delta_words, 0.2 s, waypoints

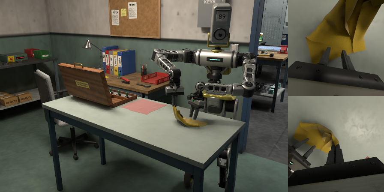R 190 555 1542, 0 100 0, -99 0 -12, 2. L 317 643 1555, -20 97 -10, -43 0 90, 34. Base. Camera 680, 0 30 95, 100 1 0

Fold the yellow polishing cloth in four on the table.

R left 1 near 1 tipaway 0 close 1 L left 5 away 2 tipaway 0 B500500500
